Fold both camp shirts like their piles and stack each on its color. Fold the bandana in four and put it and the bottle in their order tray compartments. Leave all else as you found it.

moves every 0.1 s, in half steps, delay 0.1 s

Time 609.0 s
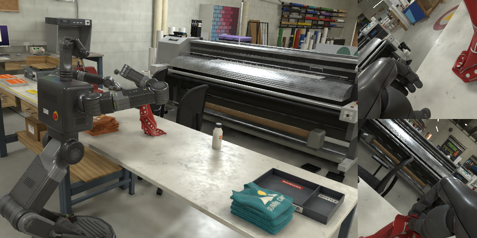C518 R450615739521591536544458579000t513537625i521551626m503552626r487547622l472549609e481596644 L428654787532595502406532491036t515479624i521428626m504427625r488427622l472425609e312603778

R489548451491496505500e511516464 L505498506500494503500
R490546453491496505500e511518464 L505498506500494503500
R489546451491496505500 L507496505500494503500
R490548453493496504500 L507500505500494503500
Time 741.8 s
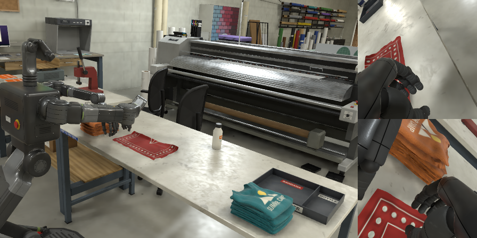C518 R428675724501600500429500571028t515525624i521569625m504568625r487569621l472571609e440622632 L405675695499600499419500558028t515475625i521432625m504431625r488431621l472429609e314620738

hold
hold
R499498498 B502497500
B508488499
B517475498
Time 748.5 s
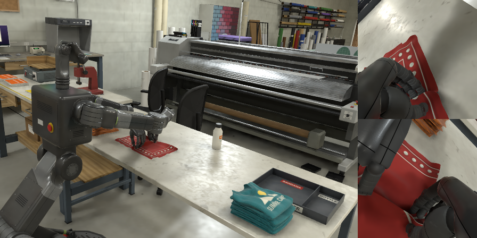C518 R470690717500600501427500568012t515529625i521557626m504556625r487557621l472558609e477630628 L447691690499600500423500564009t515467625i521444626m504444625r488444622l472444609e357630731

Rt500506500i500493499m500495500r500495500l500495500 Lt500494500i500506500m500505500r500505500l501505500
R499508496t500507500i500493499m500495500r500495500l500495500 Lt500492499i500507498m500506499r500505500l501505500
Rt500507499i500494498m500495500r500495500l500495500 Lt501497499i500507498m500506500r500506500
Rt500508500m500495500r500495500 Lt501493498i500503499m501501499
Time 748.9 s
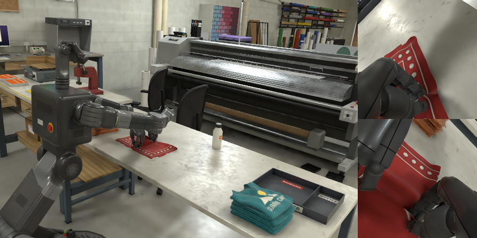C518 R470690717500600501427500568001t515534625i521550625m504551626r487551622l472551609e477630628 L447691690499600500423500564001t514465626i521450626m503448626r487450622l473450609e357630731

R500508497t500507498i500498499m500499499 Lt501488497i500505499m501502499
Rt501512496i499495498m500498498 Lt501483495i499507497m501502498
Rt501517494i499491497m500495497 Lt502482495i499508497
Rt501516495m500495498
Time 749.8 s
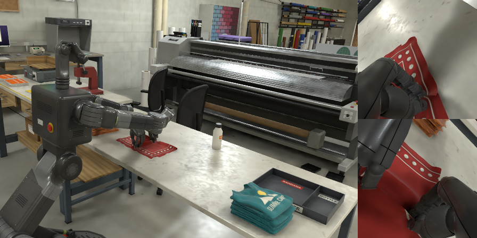C518 R470690717500600500427500568000t514536625i520549625m503549626r487547622l472549609e477630628 L447691691499600500423500564000t514464625i520450626m504449625r487452622l473451609e357630731

R500476497500498500500t504532486 L495480497
R500464497 L495468497
R499460499m503492496 L497464497
R499458499499500499500 L499462499
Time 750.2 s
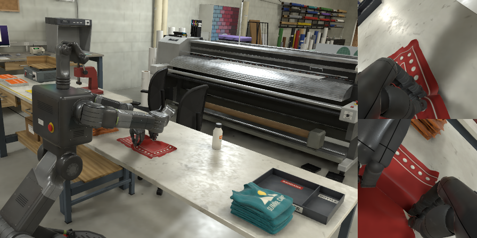C518 R470684717500600500426500567000t515539625i522550626m503547625r487547622l472549609e479628627 L447686690500600500423500564000t514464625i521450626m504448626r487452623l473451609e357628732

R499460499 L499462499
R499460499 L500462500
R499460499 L500462500
R497458500 L499462499
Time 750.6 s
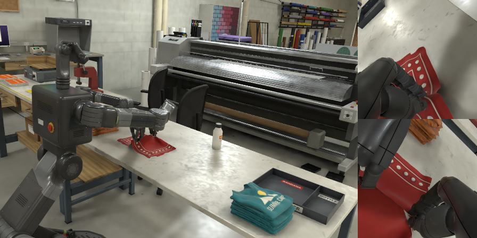C518 R470677717501600500426501567000t516539625i522550626m505548625r487547622l472549609e480624627 L447679691499600500423500564000t514463625i521450626m504448626r487452623l473451609e357625733

R497458500 L500458497
R499460499e503476503 L499458496e504474502
R500462497 L497460497
R500466497 L499466499
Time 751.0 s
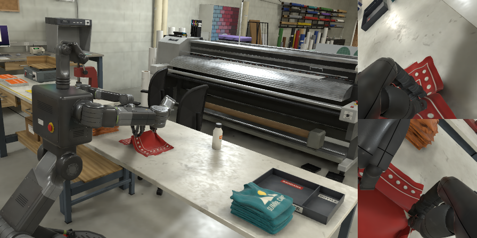C518 R470670717501600500426501567000t516539625i522550626m505548625r487547622l472549609e480620627 L447672690499600500423500564000t514463625i521450626m504448626r487452623l473451609e357620733

R500476497 L497474500
R499484499 L499482499
hold
hold
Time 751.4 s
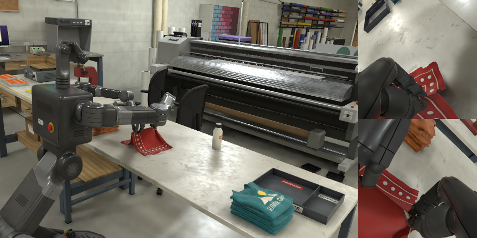C518 R470666717501600500426501567000t516539625i522550626m505548625r487547622l472549609e481619626 L447668690499600500423500564000t514463625i521450626m504448626r487452623l473451609e357618733

R499498499
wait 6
R499490499 L497490500
R499482499 L497482500
R499468499 L497468500
R496460498 L497460497
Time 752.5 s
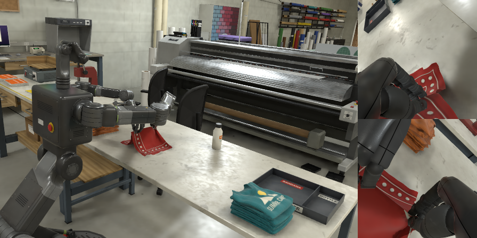C518 R470665717501600500426501567000t516539625i522550626m505548625r487547622l472549609e481617626 L447666690499600500423500564000t514463625i521450626m504448626r487452623l473451609e357617734

R496450498 L499452499
R499446499 L499446499
R500446497 L499444499
R500446497e498470504 L497446500e504468499
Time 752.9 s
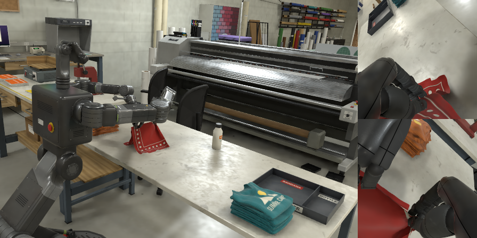C518 R470656717501600500426501567000t516539625i522550626m505548625r487547622l472549609e481613627 L447657690499600500423500564000t514463625i521450626m504448626r487452623l473451609e357613734

R499446499e498468504 L497446500
R499446499e497470505 L497444500
R497448500e494476508 L499446499
R497444500501500501500e494474508 L501444499
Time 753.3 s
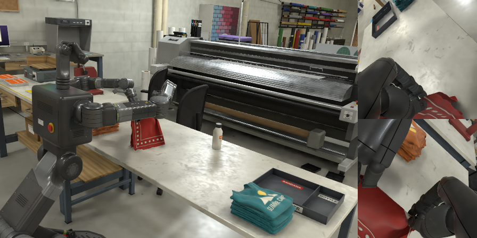C518 R470646717501600500426501567000t516539625i522550626m505548625r487547622l472549609e481607627 L447647691499600500423500564000t514463625i521450626m504448626r487452623l473451609e357607734

R499446499 L501446499
R499446499 L500446500501498501500
R499450499 L500448500
R497454497 L499452499
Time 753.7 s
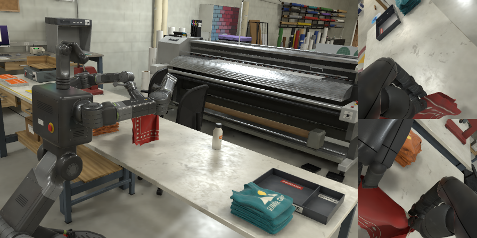C518 R470636717500600500426500567000t516539625i522550626m505548625r487547622l472549609e480603628 L447637691499600500423499564000t514463625i521450626m504448626r487452623l473451609e359602733

R497464497 L499460499
R499472499 L499472499
R497484500 L499484499
hold
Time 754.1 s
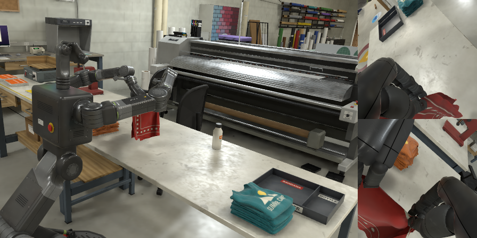C518 R470630717500600500426500568000t516539625i522550626m505548625r487547622l472549609e479600629 L447631691499600500423499564000t514463625i521450626m504448626r487452623l473451609e359600732

hold
hold
hold
hold
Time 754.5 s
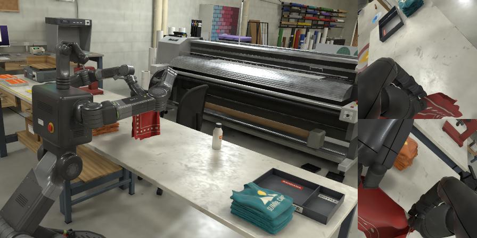C518 R470629717500600500426500567000t516539625i522550626m505548625r487547622l472549609e479600629 L447630691499600500423499564000t514463625i521450626m504448626r487452623l473451609e359599732

hold
hold
hold
hold
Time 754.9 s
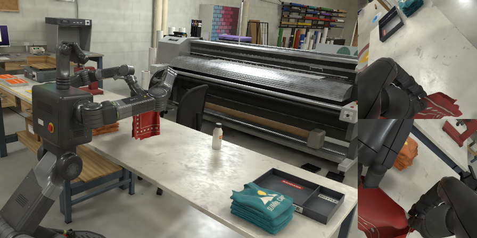C518 R470629717500600500426500567000t516539625i522550626m505548625r487547622l472549609e479600629 L447630691499600500423499564000t514463625i521450626m504448626r487452623l473451609e359599732

hold
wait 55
B500498500
B501494500
B502488500
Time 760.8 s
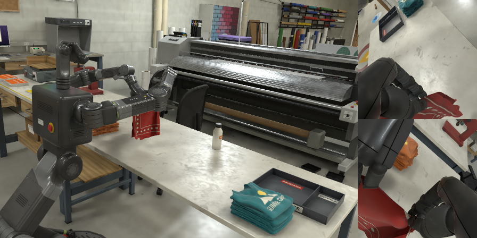C518 R470629717500600500426500567000t516539625i522550626m505548625r487547622l472549609e480600628 L447630691499600500423499564000t514463625i521450626m503448626r487452622l473451609e360599732

B502482500
B503477500
B504472500
B504467500
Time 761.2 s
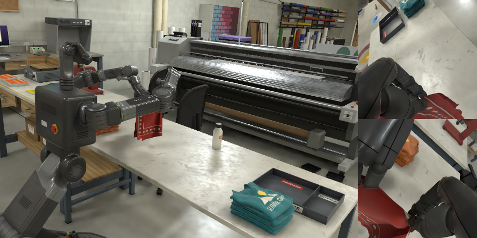C518 R478629712500600500426500568000t516539625i522550626m505548625r487547622l472549609e487600623 L455630685499600500423499564000t514463625i521450626m503448626r487452622l473451609e368599727

B505462500
B506457499
B506453499
B506448500
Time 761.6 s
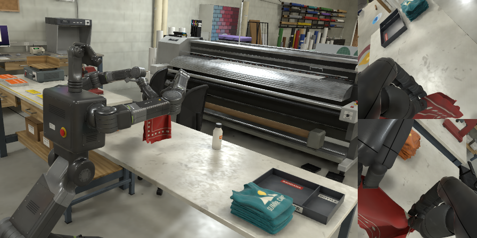C518 R493629702500600500426500568000t516539625i522550626m505548625r487547622l472549609e502600613 L470630676499600500423499564000t514463625i521450626m503448626r487452622l473451609e382599717

B507444500
B508441500
R502498496 B508438499
B509436500
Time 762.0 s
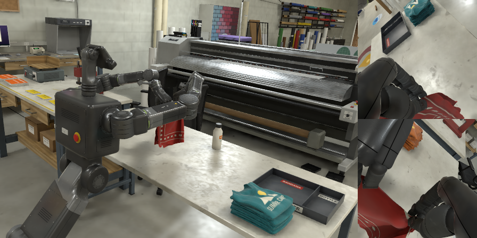C518 R513629688500600500426500568000t516539625i522550626m505548625r487547622l472549609e522600600 L490630662499600500423499564000t514463625i521450626m503448626r487452622l473451609e402599703

B509433500
B509430500
B509430499
B510428499
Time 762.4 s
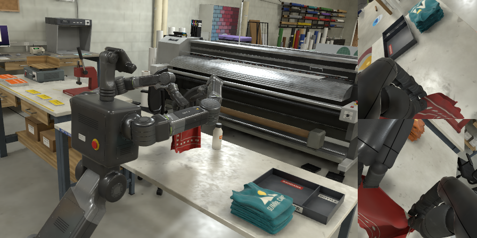C518 R537629672500600500426500568000t516539625i522550626m505548625r487547622l472549609e546600583 L514630645499600500423499564000t514463625i521450626m503448626r487452622l473451609e426599687

B510428500
B509428500
B509427500
B509427499
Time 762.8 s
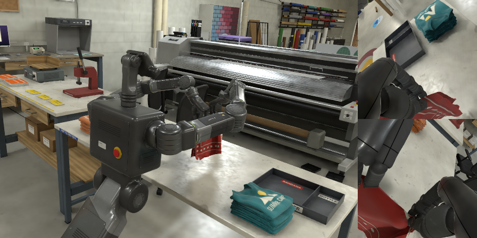C518 R562629654500600500426500568000t516539625i522550626m505548625r487547622l472549609e571600566 L539630628499600500423499564000t514463625i521450626m503448626r487452622l473451609e452599670

B509429499
B509430499
B509432500
B509434500
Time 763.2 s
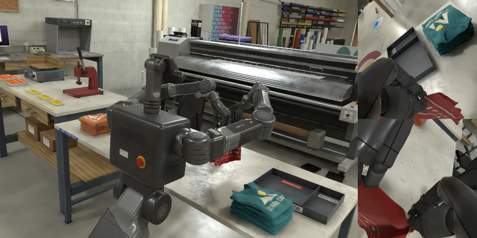C518 R587629637500600500427500568000t516539625i522550626m505548625r487547622l472549609e595600549 L564630611499600500423499564000t515463625i521450626m503448626r487452622l473451609e476599653

B509435500
B508440500
B508442500
B507446500
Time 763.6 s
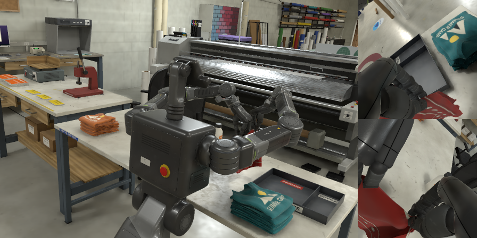C518 R609629623500600500427500568000t516539625i522550626m505548625r487547622l472549609e616600535 L585630596498600500423499564000t515463625i521450626m503448626r487452622l473451609e497599639

B506449499
B506455499
B506459500
B505463500
